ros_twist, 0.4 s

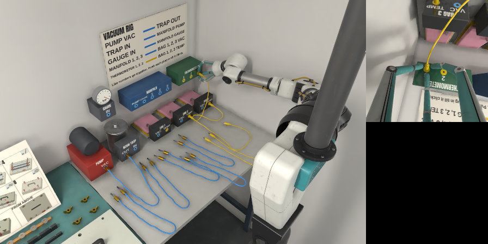R 773 -609 199, 81 -12 -57, 32 91 27, 24, tips 0 -19 200, 16 9 200, -16 9 200. Base. Camera -149 555 1101, 51 -57 -64, -74 -67 0

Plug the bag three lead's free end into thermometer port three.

twist: {linear: {x: -0.007, y: -0.002, z: -0.012}, angular: {x: 0.00, y: -0.26, z: 0.00}}
gripper: {position: 0.024}
thumb: {thumb_x: 0.000, thumb_y: 0.002, thumb_z: 0.000}
index: {index_x: 0.000, index_y: 0.000, index_z: 0.000}
middle: {middle_x: 0.000, middle_y: 0.000, middle_z: 0.000}
cmd_vel: {linear: {x: 0.000, y: 0.000}, angular: {z: 0.000}}
